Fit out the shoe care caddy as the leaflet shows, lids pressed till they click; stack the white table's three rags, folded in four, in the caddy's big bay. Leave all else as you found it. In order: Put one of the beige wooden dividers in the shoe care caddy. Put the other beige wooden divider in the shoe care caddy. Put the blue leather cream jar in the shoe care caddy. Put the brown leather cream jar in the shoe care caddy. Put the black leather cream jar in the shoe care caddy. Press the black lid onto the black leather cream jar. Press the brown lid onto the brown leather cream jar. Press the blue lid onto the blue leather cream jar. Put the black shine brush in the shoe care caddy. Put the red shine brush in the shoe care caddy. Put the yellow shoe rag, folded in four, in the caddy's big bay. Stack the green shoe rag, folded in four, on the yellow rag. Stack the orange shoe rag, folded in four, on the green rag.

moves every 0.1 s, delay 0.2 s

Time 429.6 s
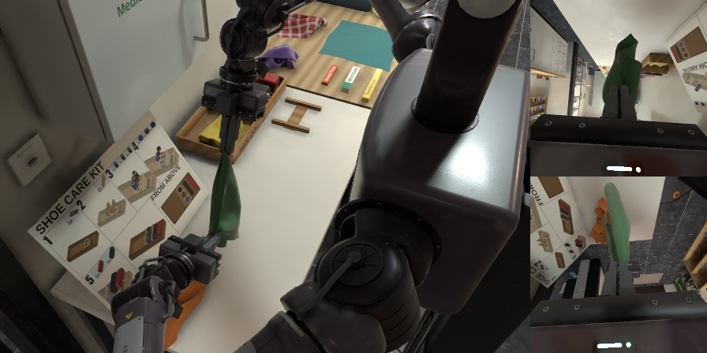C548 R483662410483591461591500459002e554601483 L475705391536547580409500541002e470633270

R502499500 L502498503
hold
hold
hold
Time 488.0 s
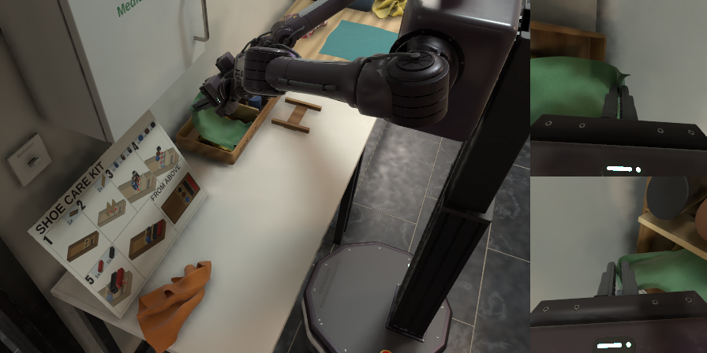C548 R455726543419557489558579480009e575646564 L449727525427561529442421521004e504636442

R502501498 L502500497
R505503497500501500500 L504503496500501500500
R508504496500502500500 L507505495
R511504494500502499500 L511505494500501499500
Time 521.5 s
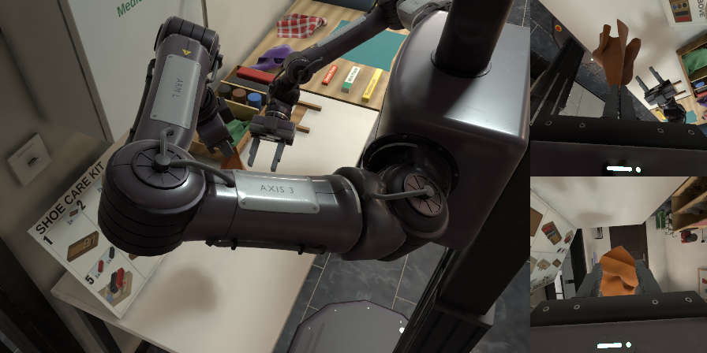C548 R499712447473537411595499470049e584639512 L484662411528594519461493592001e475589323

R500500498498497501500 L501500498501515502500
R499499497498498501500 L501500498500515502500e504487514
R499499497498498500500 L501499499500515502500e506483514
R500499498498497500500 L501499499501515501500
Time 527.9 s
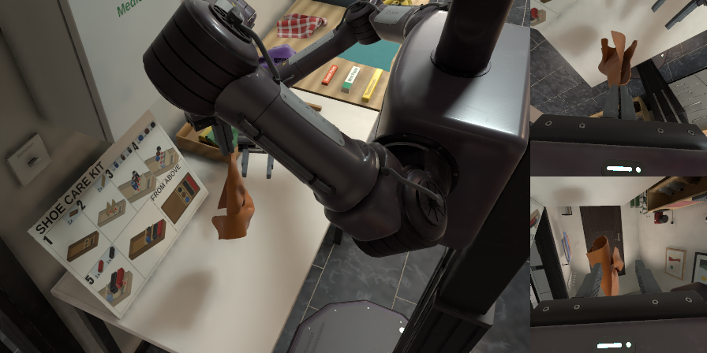C548 R496713441493516402600500493049e565645506 L483662411514598485586495552001e487568349

R497501482498501500500
R497501483498501500496
R497501485498501501500
R498501487498501501500
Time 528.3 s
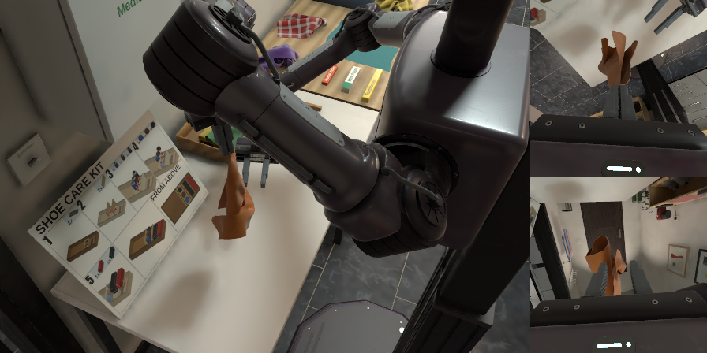C548 R494714434491513401600500491028e565649504 L483662411514598485585495552001e487568349

R499500492
R501500496
L501499499
hold
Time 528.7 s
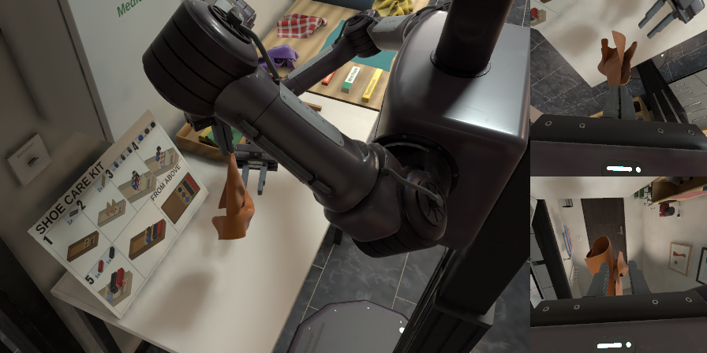C548 R494715430490510401599500490028e564652502 L483662411514598485585495552001e487568349

hold
hold
hold
hold
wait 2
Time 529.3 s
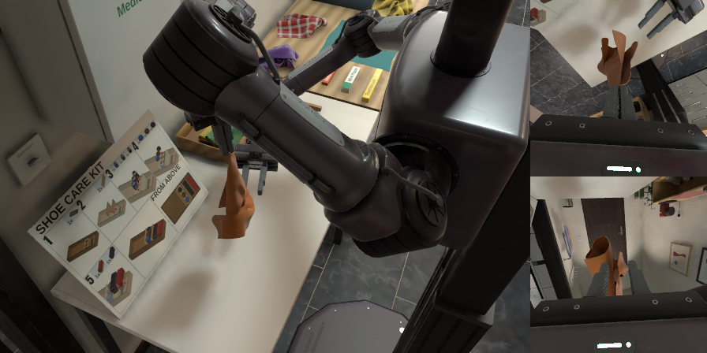C548 R494715430490511401599500490028e565652502 L483661411514598485585495552001e487568349

hold
R500500498
R500500497
R501500493
R500500489500500500503
R500500486
R500500484
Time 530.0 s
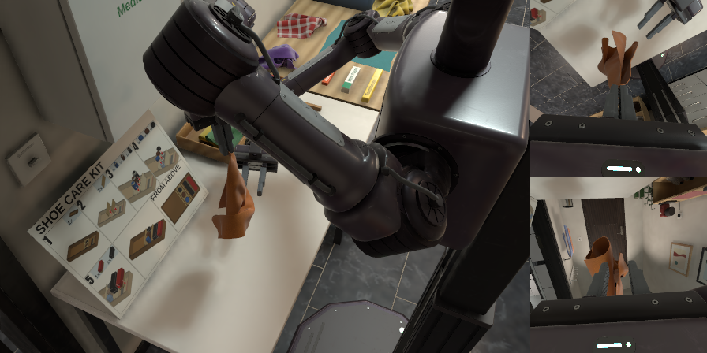C548 R493715429490511401599500490028e564652502 L483662411514598485586495552001e487568349

R500500484
R499501485500500500503
R499501486500500500495
R500500488
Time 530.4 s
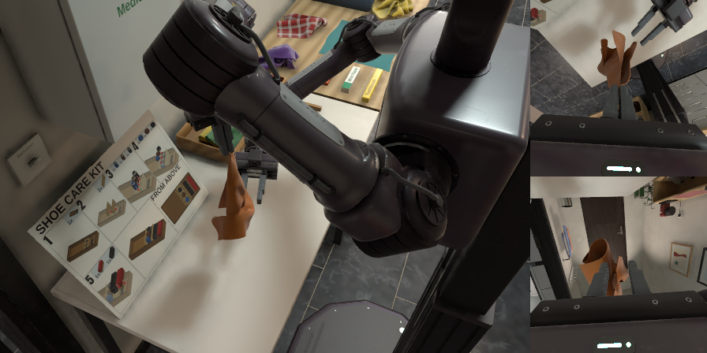C548 R493716422490510401599500490032e564654501 L483661411514598485585495552001e487568349

R501500492
R501499496500500500505
hold
hold
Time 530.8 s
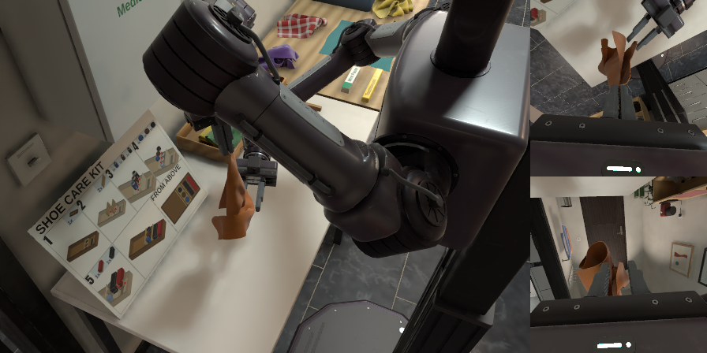C548 R493716418490510401599500490027e563656499 L483662411514598486585495552001e487568349

hold
hold
hold
hold
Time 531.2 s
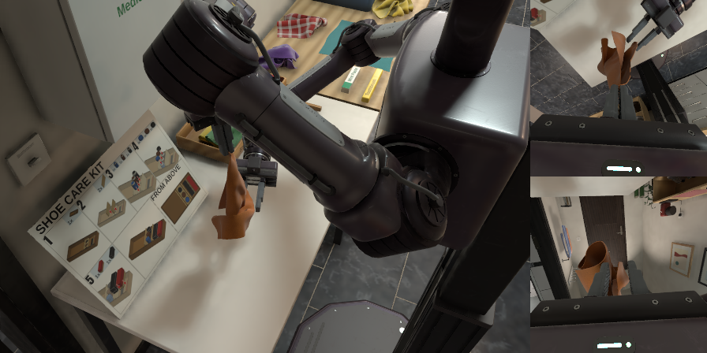C548 R493716418490510401599500490026e563656499 L483662411514598485586495552001e487568349

hold
R501500499500500500495
hold
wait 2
R501499499500500500495
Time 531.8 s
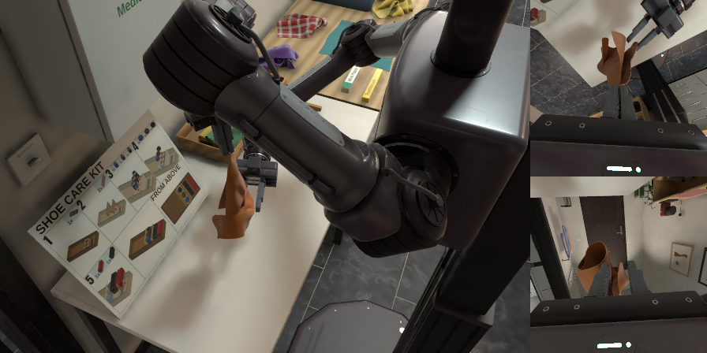C548 R493716418490510401599500490022e563656499 L483662411514598485585495552001e487568349

hold
R500499499501500500495
hold
R501499499500500500497
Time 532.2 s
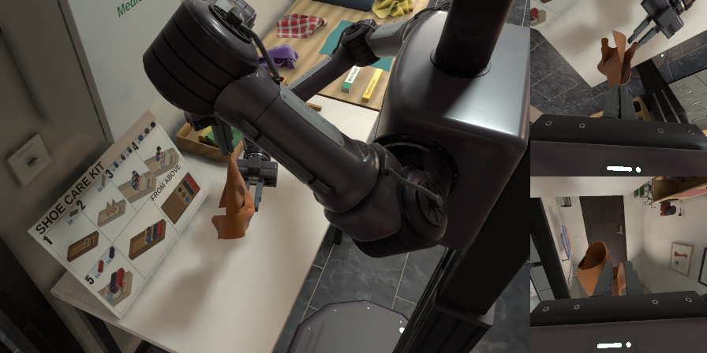C548 R493716418490510401599500490011e563656499 L483662411514598485585495552001e487568349

hold
R501500499500501500497
hold
R501499499500500500497
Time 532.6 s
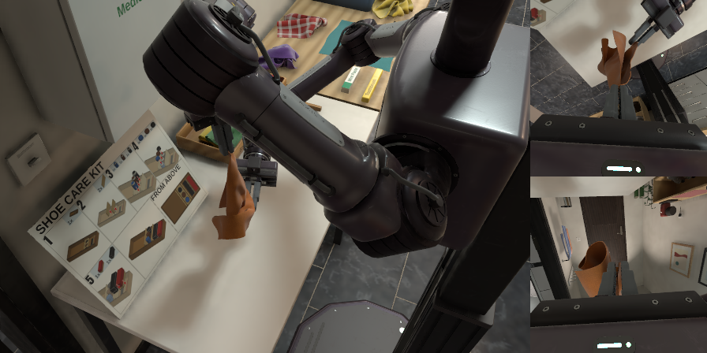C548 R493716418490510401599500490002e563656499 L483662411514598485585495552001e487568349

hold
hold
R500500499500500500504
hold
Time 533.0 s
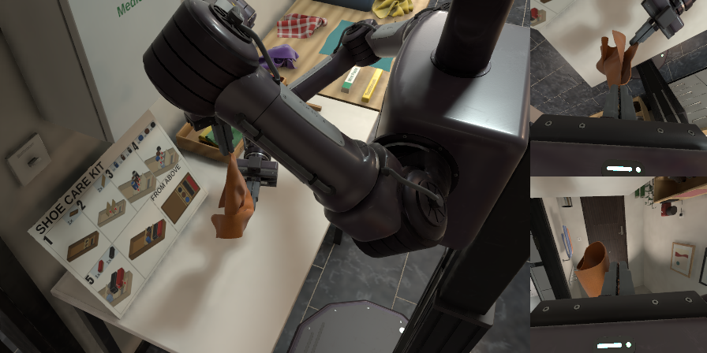C548 R493716418489510401599500489002e564656499 L483661411514598485585495552001e487568349

R501499499
hold
hold
hold
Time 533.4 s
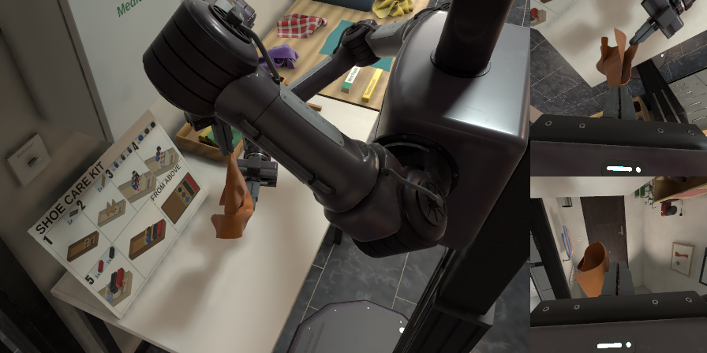C548 R493716418489510401599500489002e563656499 L483662411514598485585495552001e487568349

hold
hold
hold
hold
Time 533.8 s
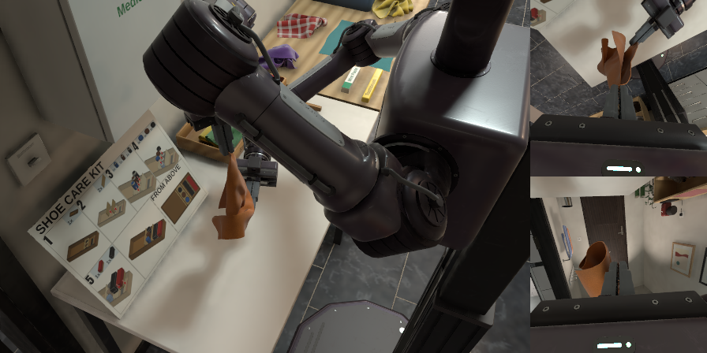C548 R493716418489510401599500489002e563656499 L483662411514598485586495552001e487568349

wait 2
R501499499501500501500 L501500498500499500500
R500497500503500501500 L503500498499495500500
R499496500504500501500 L505499497499491501500
R498495501505501501500e498491505 L506499497498488502500
R498495501506501501500 L507499497497487502500
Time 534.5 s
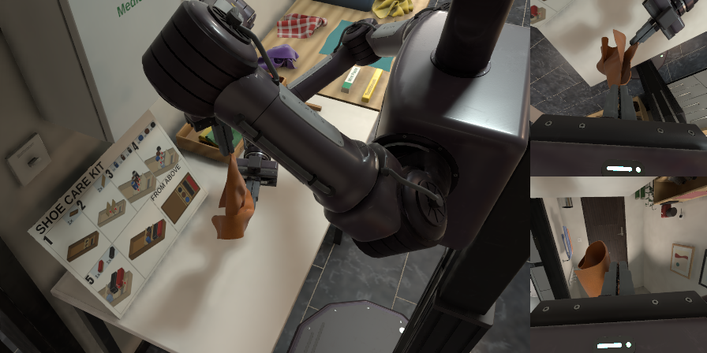C548 R492716418489512401599501489002e564655500 L483662411515598485584495555001e487568349

R498494502506501502500 L507499497497486502500
R498495502506501502500 L506500497498485502500e499502500
R497494502506501502500 L506500497498485502500
R498494501506501501500 L507499496497485501500
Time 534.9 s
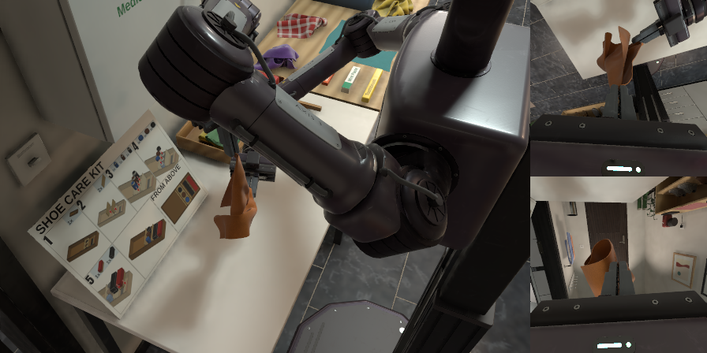C548 R491714419488520403599504488002e564651502 L486661410515598485571500570001e486569348

R498494501506501501500 L507499496497485501500e501499501
R498494502506501502500 L507500497497485502500e504495501
R498494502506501502500 L507500497497485502500e502498501
R498494502506501502500 L508499497498486502500
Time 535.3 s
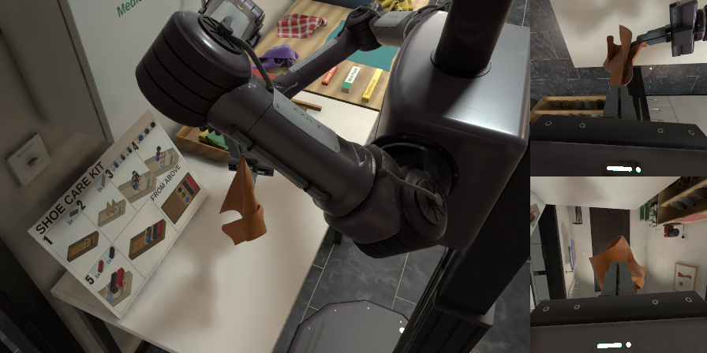C548 R490711420485528405599507487002e566648505 L488661409517597484553505585001e485569347

R498495502506501501500 L507499497498486502500
R497494501506500501500 L507500497497485501500
R496494501506500502500 L508501497497485501500
R497494501506501502500 L508501497497485502500e500500501
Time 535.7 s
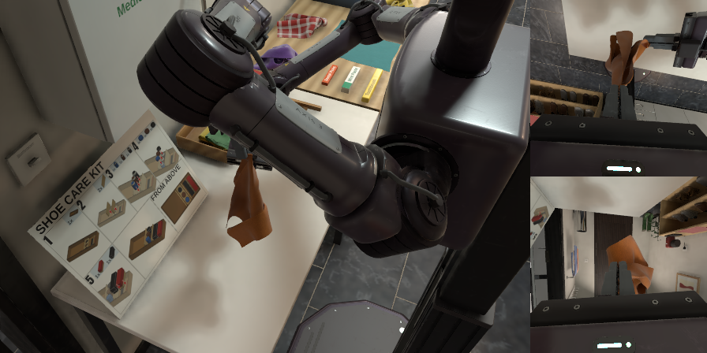C548 R489709421483537408598510486002e567645507 L491661408517597484532510594001e485569346

R497493502507502502500 L509502498497485502500e503496501
R497492502507501502500 L511502498498486502500e501499501
R497492502507501502500 L511503498498486502500
R496493501507501502500 L510503498497485502500
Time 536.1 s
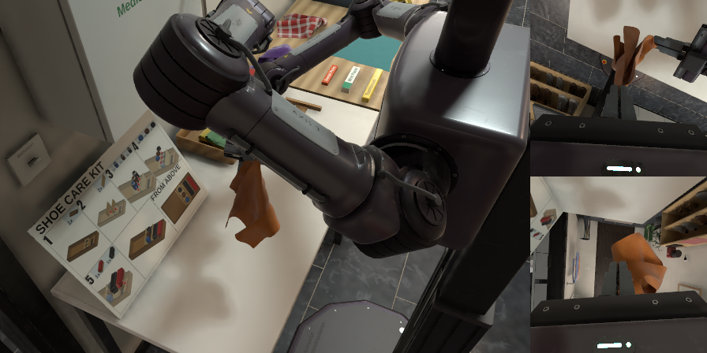C548 R487707423481545413598514486002e567642508 L495662408518597484509515599001e485569346

R495493501507501502500 L510503498497485501500
R495493502506501501500 L510503498498485501500
R496492501506501501500 L510503498498485502500
R496492501507501502500 L510503498497485502500
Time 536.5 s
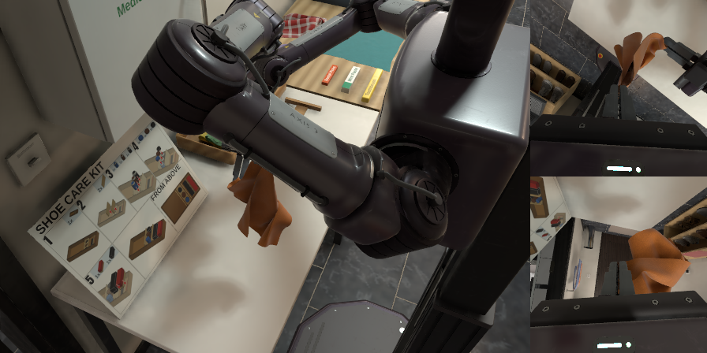C548 R485703424478553418597518486002e566638509 L499664407519597484486519597001e483572346

R497493502507501502500 L511502498497486502500
R496492502507501502500 L510502498497486502500
R496493502507501502500 L510503499498485501500
R496492501507501502500 L510504498498485501500
